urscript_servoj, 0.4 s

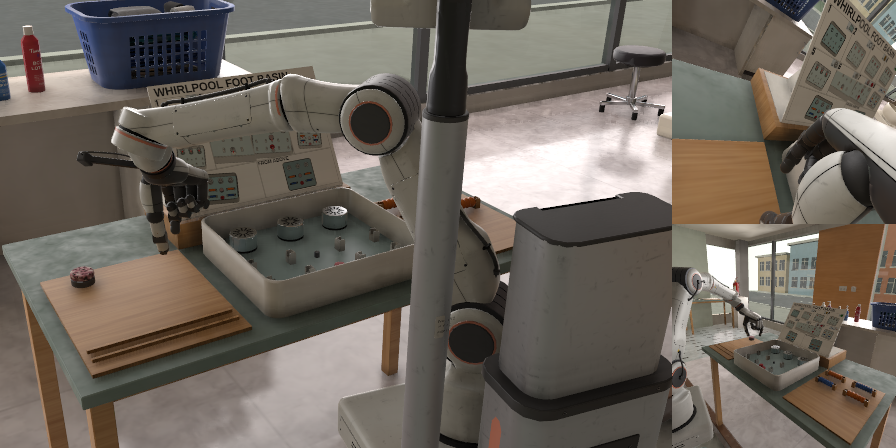R joints -49 22 84 -64 81 66, 574 385 104, 3 -3 -100, 89 -45 4, 35, tips 22 27 176, 22 106 178, 9 62 106, -14 57 94, -30 56 85. Torso joints 347. Base. Camera -795 582 754, 84 -34 -42, -36 -93 2
servoj([-0.8519, 0.3899, 1.4722, -1.1246, 1.4211, 1.1543])
rq_move(189)
set_thumb([0.022, 0.027, 0.176])
set_index([0.022, 0.106, 0.178])
set_middle([0.009, 0.062, 0.106])
set_ring([-0.014, 0.057, 0.094])
set_little([-0.030, 0.056, 0.085])
set_torso([0.347])
set_base([0.000, 0.000, 0.0000])

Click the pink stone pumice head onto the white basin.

servoj([-0.9034, 0.6443, 1.1071, -1.1268, 1.5021, 1.0497])
rq_move(188)
set_middle([0.009, 0.062, 0.105])
